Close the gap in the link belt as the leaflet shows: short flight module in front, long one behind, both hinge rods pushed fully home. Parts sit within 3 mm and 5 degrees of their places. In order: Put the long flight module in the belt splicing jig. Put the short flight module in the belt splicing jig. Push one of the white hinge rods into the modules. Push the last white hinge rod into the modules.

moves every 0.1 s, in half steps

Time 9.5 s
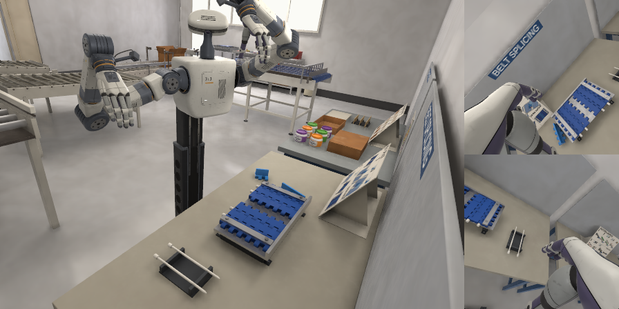C525 R420568448500600500564500423096t515488623i521606624m504605625r487607622l472604602e370586497 L520522501500600501436500577096t515512623i524395624m506394625r490460568l479461561e562512565

Ri495500500m501444473r501448487l503463506 Lr500500498l500500499
Ri495500500m502448456r502436457l507439486
Rm502470460r502456447l507444457
Rm501491477r502484459l505472452
Rm501498492r501498485l501496470
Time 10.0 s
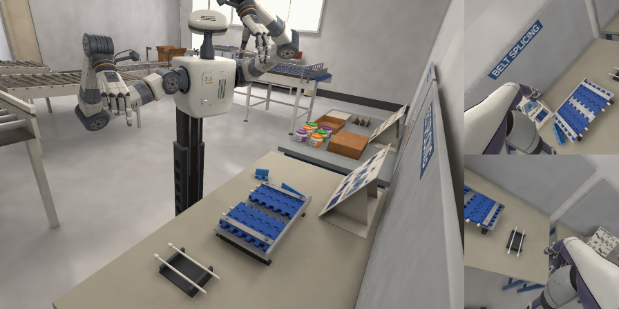C525 R420568448500600500564500423072t515488623i515605624m506544580r490540572l480538570e370586497 L520522501500600501436500577096t515512623i524395624m506394625r490460566l479461560e562512565

Rm500500494r500500498l500501493
Rt500501500i500499500r500500498l500500498 Lt500499500m500501500
R504510498500502500500m500500497r500500498e494502506 L504512500500504500500e510500508
R510524494500506500500t500503501i500495502r500501497l500500498e488502516 L510526500500508500500t500497501i500503501m500503500e522498520
R520544488500512500500t500504501r500500498e482504526 L520548504500514498500e540500534
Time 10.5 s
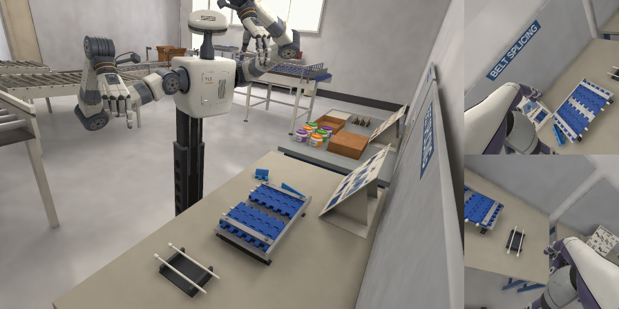C525 R421570447500600500562500422070t515489623i515604624m506544574r490540567l479539560e369586499 L521525501500600501438500579096t515511623i524395624m506395625r490460566l479461560e564512567

R528564482500516500500t500508501i500493501e484512528 L532568506500522498500t500495501i500505501m500503500e554502550
R534580476500518500500t500511502i500490502r500500499l500500499e492522524 L540586506500528498500t500491502i500504501m500502500e562508558
R540586472498520500500t500502500i500499500e498522518 L542594506500530498500t500497500i500502500m500502500e564530548
R542590468498524500500t500504500i500497500 L542600504500530498500t500498500i500503500m500505500e566556534
R540588468500526500500t500505499i500495498 L542600502500530498500t500493501i500504500r500500499l500500499e562568528
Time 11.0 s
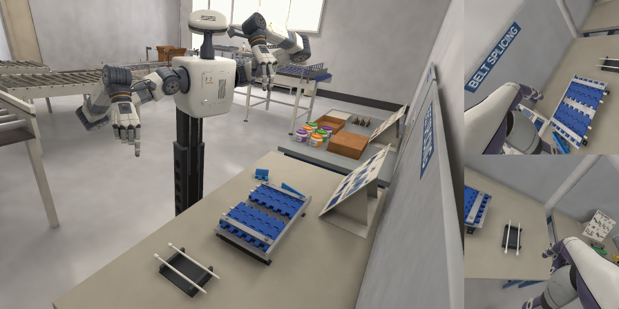C525 R431591441500600500547500412057t515498625i515596626m506544574r490540566l479539559e367590505 L531548502503600500460501592090t515504625i524401626m506399625r490460566l479461560e580518579

R540588468500528500500t500504500i500492497 L542600502498532498500t500499500i500501500m500502500r500499500l501500500e560572532
R542584468498530500500t500503499i500496498l500500501 L542598506498530498500t500498500i500501500m500502500r500499500
R544580466498530500500t500504495i500495492 L540592508500530498500t500487501i499506501m500508500r500500499l500500499
R546576464498532498500t500505494i500496492 L540590506500530498500t500498499i500506499m500505500r500501500l500499500
R542566466498532498500t500508490i500496492e520458454 L536584504500526498500t500499499i500503499m500505500l500500501
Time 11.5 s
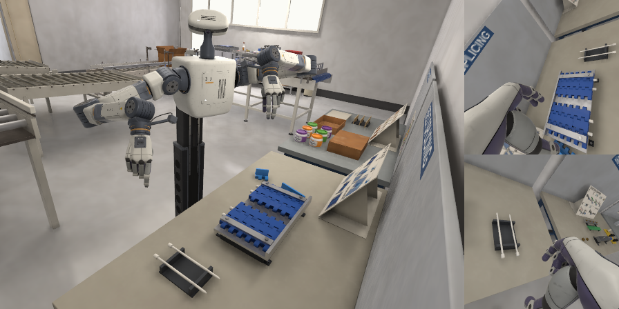C525 R442614432500600501521501402043t516506621i515584618m506544574r490540566l478539560e368584499 L542574503505600498488502599071t515494626i523408626m506407625r490460565l479461559e594538588

R534556470498528500500t500504493i500496492e536498458 L532576502500524498500t500503499i500501499m500504500r500500501l500500501
R532548472498526500500t500505491i500495493e550548468 L530570502498522498500t500498499i500505500m500505500
R538548470500530500500t500505492i500495493 L534578504498526498500t500496500i500506500m500505500
R544550466500534500500t500506493i500496496 L542590506500530496500t500496500i500506500m500505500e518550540
R548550466500534500500i501496498 L548596506500534496500t500495500i500505500m500505500e516550542
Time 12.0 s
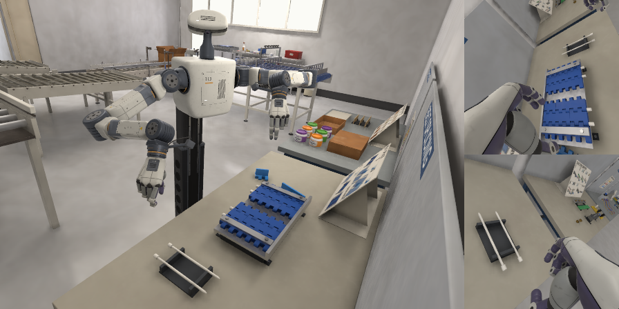C525 R452629423500600500492500400031t516515608i516577608m506544574r490540566l478539560e383595490 L551596504507600497514502599066t515494624i523414625m506413625r490460566l478461560e600552598

R546546468500534500500t501505498i501495500 L548592506498534498500i500506500m500505500e512550540
R544544468498534500500t501505499i501495500 L544588508498534498500t500496500i500505500m500505500
R544544468498536502500t501505500i501495500 L544586510500536496500t500491500i500505500m500505500
R544540466498536502500i500496500 L544578506500538496500t500495500i500505500m500505500
R544542466500534500500t500502500i500496500 L546574506498536496500t500492500i500505500m500505500
